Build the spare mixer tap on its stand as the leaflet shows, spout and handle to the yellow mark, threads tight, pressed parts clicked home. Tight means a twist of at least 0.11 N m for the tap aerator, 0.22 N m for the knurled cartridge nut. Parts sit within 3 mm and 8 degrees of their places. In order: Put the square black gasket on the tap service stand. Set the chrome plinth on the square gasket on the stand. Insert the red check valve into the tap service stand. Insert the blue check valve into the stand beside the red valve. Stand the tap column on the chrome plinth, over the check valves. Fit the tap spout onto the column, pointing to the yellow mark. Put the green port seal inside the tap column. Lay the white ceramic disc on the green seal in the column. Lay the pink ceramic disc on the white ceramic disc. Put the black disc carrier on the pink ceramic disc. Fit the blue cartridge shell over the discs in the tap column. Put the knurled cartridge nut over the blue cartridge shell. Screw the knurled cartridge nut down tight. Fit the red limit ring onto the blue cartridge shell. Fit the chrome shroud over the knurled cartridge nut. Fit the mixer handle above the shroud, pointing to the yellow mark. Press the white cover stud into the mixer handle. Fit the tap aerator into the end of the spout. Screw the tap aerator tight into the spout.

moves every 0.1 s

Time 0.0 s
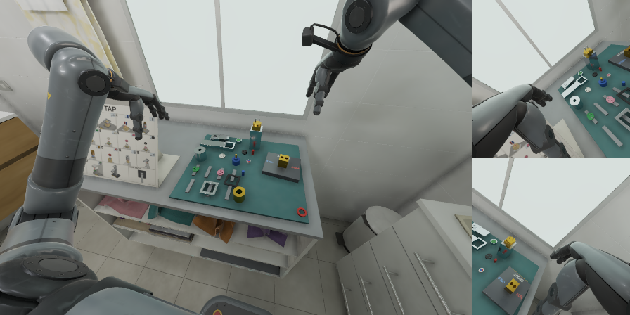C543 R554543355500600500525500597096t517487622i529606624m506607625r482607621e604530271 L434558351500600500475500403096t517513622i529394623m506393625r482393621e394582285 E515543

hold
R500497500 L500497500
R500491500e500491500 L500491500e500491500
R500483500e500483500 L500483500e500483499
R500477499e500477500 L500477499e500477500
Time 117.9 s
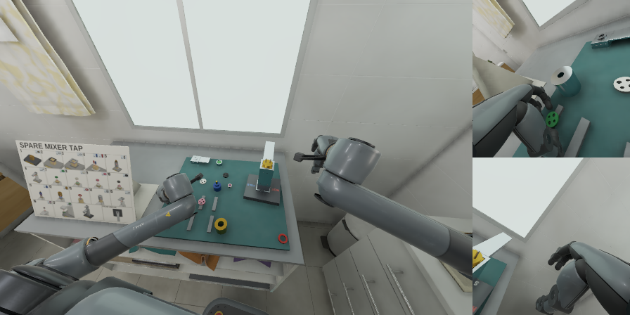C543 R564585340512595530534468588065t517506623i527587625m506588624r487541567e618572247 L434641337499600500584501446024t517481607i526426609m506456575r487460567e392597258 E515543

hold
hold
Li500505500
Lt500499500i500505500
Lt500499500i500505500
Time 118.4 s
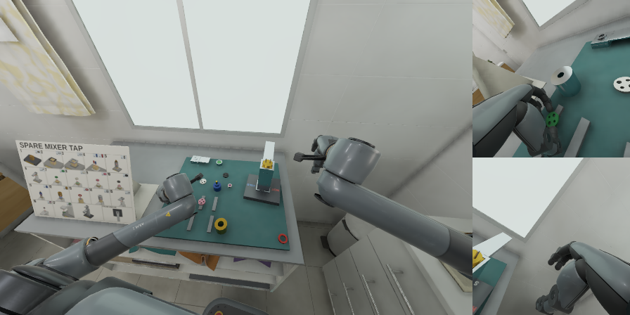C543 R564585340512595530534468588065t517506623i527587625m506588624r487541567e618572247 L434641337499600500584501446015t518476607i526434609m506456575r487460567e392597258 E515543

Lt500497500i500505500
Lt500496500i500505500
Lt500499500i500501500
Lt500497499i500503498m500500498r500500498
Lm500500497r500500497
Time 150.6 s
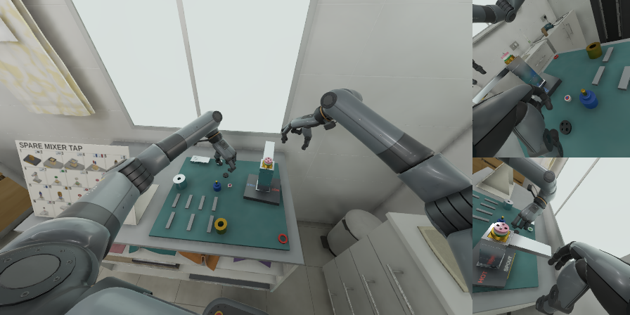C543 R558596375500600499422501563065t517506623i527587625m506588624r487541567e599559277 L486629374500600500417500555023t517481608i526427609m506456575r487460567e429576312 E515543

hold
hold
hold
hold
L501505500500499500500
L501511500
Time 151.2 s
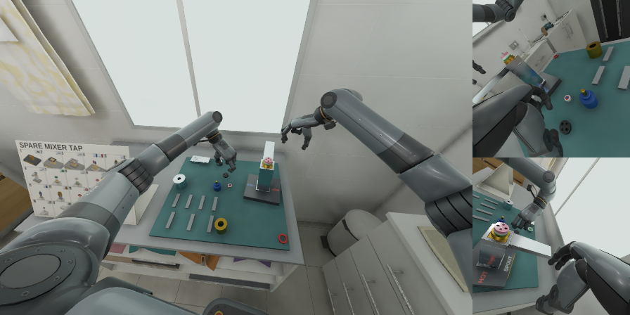C543 R558595375500600499422501563065t517506623i527587625m506588624r487541567e599559277 L486629374500600500417500555023t517481608i526427609m506456575r487460567e429576312 E515543

L500518500
L500522501
L501522500
L501518500
L500513500
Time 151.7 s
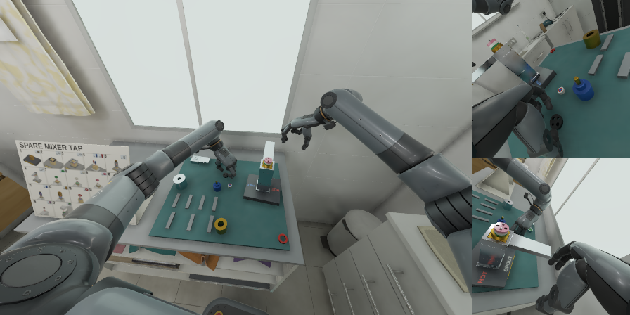C543 R558595375500600499422501563065t517506623i527587625m506588624r487541567e599559277 L486641374500600500416500554023t517481608i526427609m506456575r487460567e432580312 E515543

L500510500
L500505500500499500500
hold
L499501500
Li500499500
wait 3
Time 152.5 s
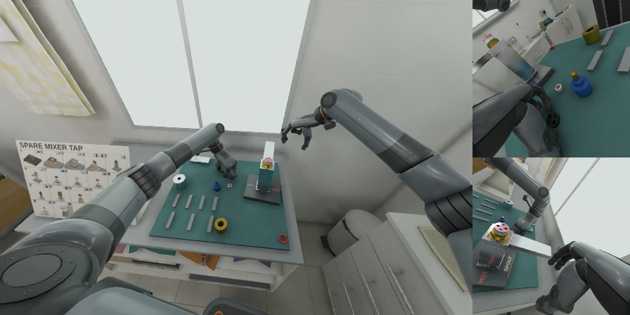C543 R558595375500600499422501563065t517506623i527587625m506588624r487541567e599559277 L486643374500600500416500554023t517481608i526426609m506456575r487460567e433580312 E515543

Lt500495500i500504500
hold
Li499505500
L500501500i499504500
Li500504500
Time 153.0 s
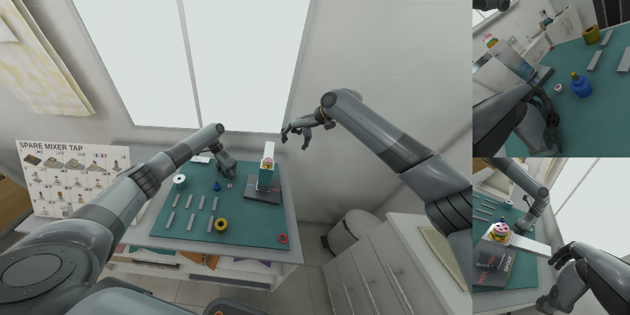C543 R558595375500600499422501563065t517506623i527587625m506588624r487541567e599559277 L486643374500600500416500554016t517476607i526432608m506456575r487460567e433581312 E515543

Lt500498500i500504500
Lt500497500i500504500
Lt500496500i500504500
Lt501500500i500501500
Lt501498499i500503499m500500498r500500498
Lt501495498i500505497m500500497r500500497
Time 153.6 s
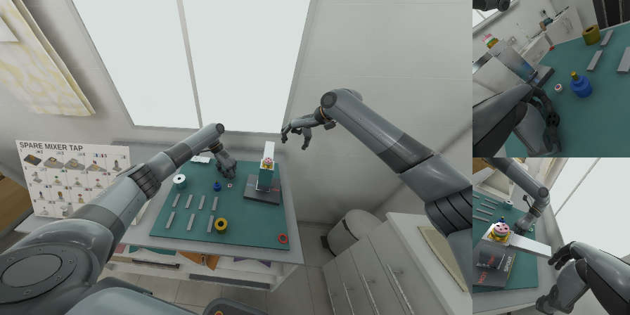C543 R558595375500600499422501563065t517506623i527587625m506588624r487541567e599559277 L486643374500600500416500554013t518475607i526435609m506456574r487460566e433580312 E515543

hold
Lt500493499i499507498m500500497r500500497
Lm500500497r500500497
L500497500500499500500m500500497
L500491500500497500500t501494498m500500497r500500497
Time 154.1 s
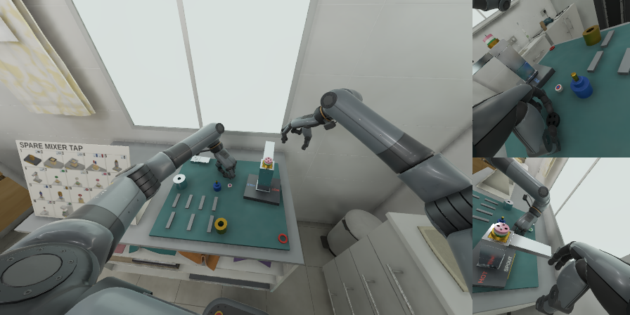C543 R558595375500600499422501563065t517506623i527587625m506588624r487541567e599559277 L486642374500600500415500553012t516474608i526436609m506456569r487460561e432580312 E515543

L501482500500494500500
L503473498500490500500m500500497r500499497
L509464495500483500500
L518457490500476500500t501492497i499507497m500500497r500499498
L526454486500471499500
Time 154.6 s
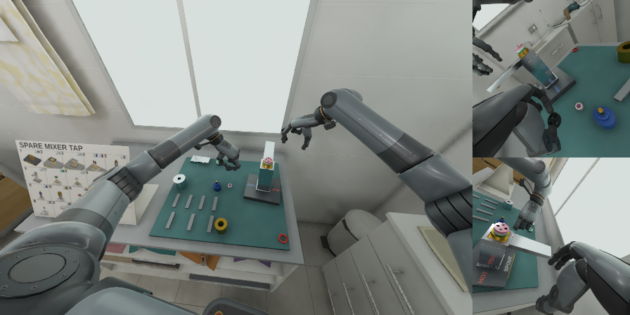C543 R558595375500600499422501563065t517506623i527587625m506588624r487541567e599559277 L492624372499600501403499524011t517474608i526436609m506456565r487459558e422580308 E515543

L531456483500469499500e477495491
L534458482500468499500m500499498r500499499
L535459481500467499500
L535459481500467499500
L535459481499468499500
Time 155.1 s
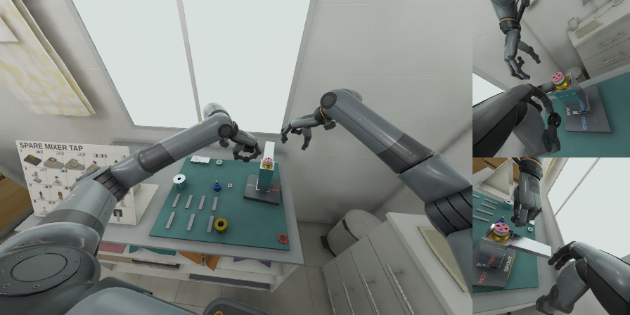C543 R558596375500600499422501563065t517506623i527587625m506588624r487541567e599559277 L510602362500600501406500465011t516474608i526436609m506455563r486458557e415577306 E515543

L536459481499468499500
L535461482500467500500
L531470484500468500500
L525486487500470500500
L517502491500475500500
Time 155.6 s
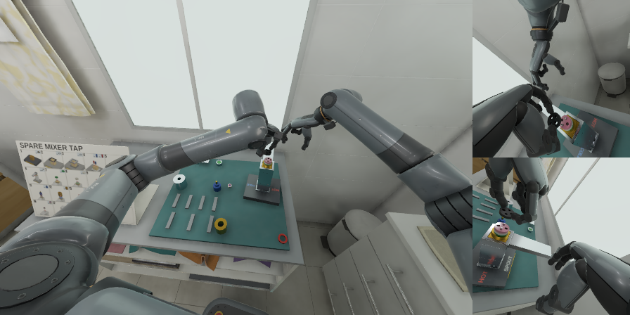C543 R558596375500600499422501563065t517506623i527587625m506588624r487541567e599559277 L526587354500600501441500419011t516473608i526436609m506455563r486458557e428574313 E515543

L508514496500482500500
L501515499500490500500
L499509500
hold
hold
hold
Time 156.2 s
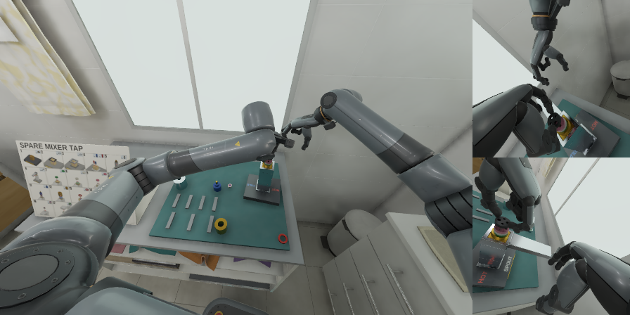C543 R558596375500600499422501563065t517506623i527587625m506588624r487541567e599559277 L527592353499600501452500412011t516473608i526436609m506455563r486458557e432576313 E515543

hold
L500500500501502499500
L500500500501504499500
L499501500502505498500
L500501500502506498500
L500502501501505498500
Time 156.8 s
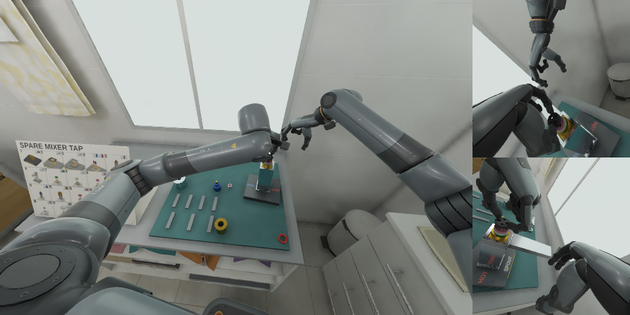C543 R558596375500600499422501563065t517506623i527587625m506588624r487541567e599559277 L527592354502600503446504416011t516473608i526436609m506455563r486458557e430577312 E515543

L500502501501503499500
hold
L500500499
hold
hold
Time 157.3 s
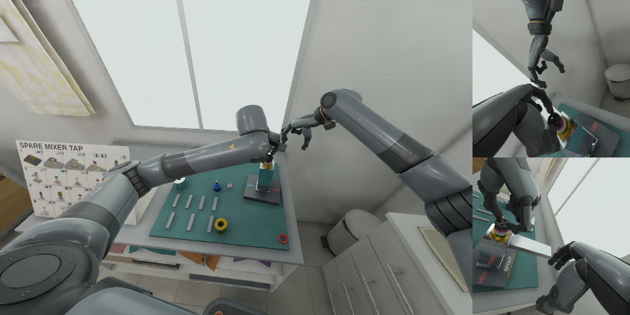C543 R558596375500600499422501563065t517506623i527587625m506588624r487541567e599559277 L527593354503600504444505418011t516473608i526436609m506455563r486458557e429578312 E515543

hold
hold
L500500500
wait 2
Lt503493497r500499500
L500500500499501500500
L500501500
L500503500
L500505500
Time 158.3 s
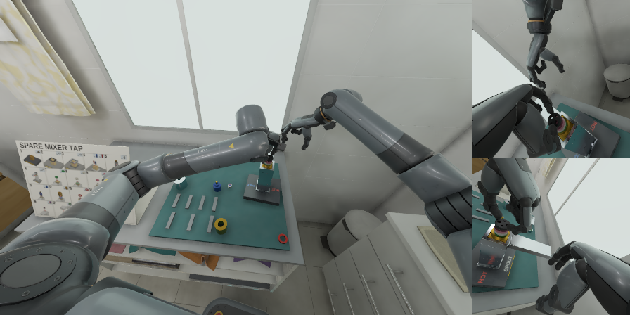C543 R558596375500600499422501563065t517506623i527587625m506588624r487541567e599559277 L527594354503600503443504418012t518474608i526435609m506455563r486457557e429578312 E515543

L500506500
L500507500
L500500500
hold
hold
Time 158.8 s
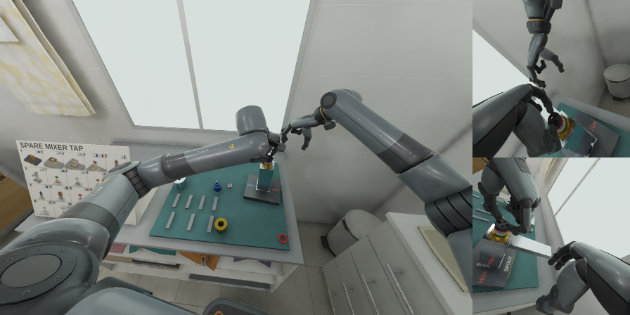C543 R558596375500600499422501563065t517506623i527587625m506588624r487541567e599559277 L527594354503600503443504418012t518473608i526435609m506455563r486457557e429578312 E515543

hold
hold
hold
hold
L500502500
L500503500
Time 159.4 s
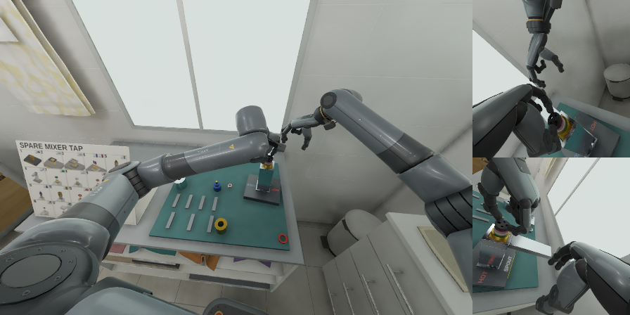C543 R558596375500600499422501563065t517506623i527587625m506588624r487541567e599559277 L527594354503600503443504418012t518473608i526435609m506455563r486457557e429578312 E515543

L500505500
hold
L500500501500500500500
hold
Lt500493498i499509496
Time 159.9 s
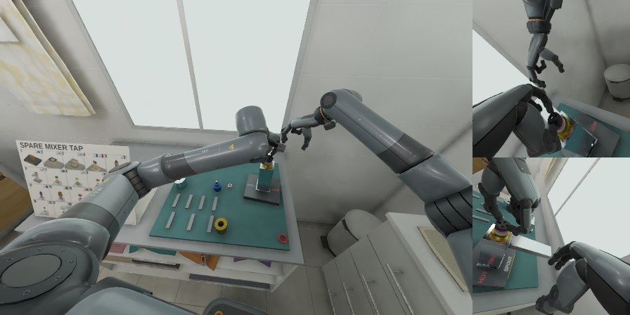C543 R558596375500600499422501563065t517506623i527587625m506588624r487541567e599559277 L527594354503600504443505418012t518473608i526435609m506455563r486457557e428578311 E515543

hold
hold
hold
hold
L500501499500500501500
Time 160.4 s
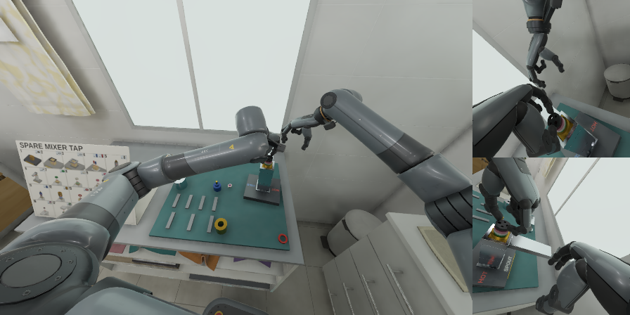C543 R558596375500600499422501563065t517506623i527587625m506588624r487541567e599559277 L527594354503600504443505418012t516474608i526436609m506455563r486457557e428578311 E515543

L500502499
L500503500
L500504500
hold
hold
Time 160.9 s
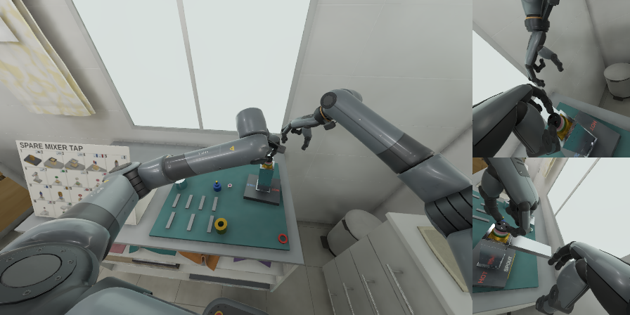C543 R558596375500600499422501563065t517506623i527587625m506588624r487541567e599559277 L527595354502600504443504418012t516474608i526436609m506455563r486457557e429579311 E515543

hold
Lt502493498i499508496
Lt501497499i500504498
Lt500501500i500500501
L500501500i500499500
